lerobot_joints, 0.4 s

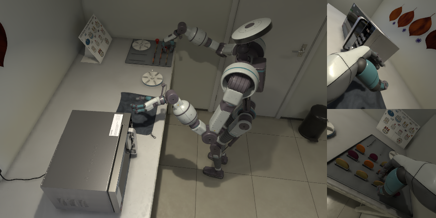R joints 47 44 -14 99 51 -82 3, 741 -390 55, 0 0 -100, 97 26 0, 27, tips 22 35 154, 34 82 155, 9 82 155. L joints 22 12 16 131 -19 -69 101, 648 481 190, 97 0 -26, 0 -100 0, 56, tips 21 -20 153, 34 -96 154, 9 -96 154. Torso joints 538. Base. Camera 40 1543 1439, 24 -64 -73, -93 -37 2
{"right_j1.pos": 46.6, "right_j2.pos": 44.2, "right_j3.pos": -13.8, "right_j4.pos": 98.8, "right_j5.pos": 50.5, "right_j6.pos": -81.7, "right_j7.pos": 2.9, "right_grip.pos": 23, "right_thumb_x.pos": 21.7, "right_thumb_y.pos": 35.0, "right_thumb_z.pos": 153.7, "right_index_x.pos": 34.0, "right_index_y.pos": 82.0, "right_index_z.pos": 154.8, "right_middle_x.pos": 9.0, "right_middle_y.pos": 82.5, "right_middle_z.pos": 154.6, "left_j1.pos": 21.6, "left_j2.pos": 12.1, "left_j3.pos": 16.3, "left_j4.pos": 131.0, "left_j5.pos": -18.6, "left_j6.pos": -68.8, "left_j7.pos": 101.4, "left_grip.pos": 47, "left_thumb_x.pos": 21.4, "left_thumb_y.pos": -19.7, "left_thumb_z.pos": 153.0, "left_index_x.pos": 33.7, "left_index_y.pos": -96.3, "left_index_z.pos": 154.4, "left_middle_x.pos": 9.2, "left_middle_y.pos": -95.9, "left_middle_z.pos": 154.4, "t1.pos": 538.4, "forward.pos": 0.0, "left.pos": 0.0, "turn_left.pos": 0.0}

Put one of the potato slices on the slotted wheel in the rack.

{"right_j1.pos": 45.5, "right_j2.pos": 44.0, "right_j3.pos": -13.9, "right_j4.pos": 98.5, "right_j5.pos": 50.0, "right_j6.pos": -80.4, "right_j7.pos": 2.6, "right_grip.pos": 10, "right_thumb_x.pos": 21.8, "right_thumb_y.pos": 43.1, "right_thumb_z.pos": 153.7, "right_index_x.pos": 34.0, "right_index_y.pos": 73.0, "right_index_z.pos": 154.9, "right_middle_x.pos": 9.0, "right_middle_y.pos": 74.8, "right_middle_z.pos": 154.6, "left_j1.pos": 21.6, "left_j2.pos": 12.1, "left_j3.pos": 16.3, "left_j4.pos": 131.0, "left_j5.pos": -18.6, "left_j6.pos": -68.8, "left_j7.pos": 101.4, "left_grip.pos": 47, "left_thumb_x.pos": 21.6, "left_thumb_y.pos": -20.3, "left_thumb_z.pos": 153.3, "left_index_x.pos": 33.6, "left_index_y.pos": -96.6, "left_index_z.pos": 154.4, "left_middle_x.pos": 9.3, "left_middle_y.pos": -96.1, "left_middle_z.pos": 154.5, "t1.pos": 538.4, "forward.pos": 0.0, "left.pos": -0.1, "turn_left.pos": 0.0}
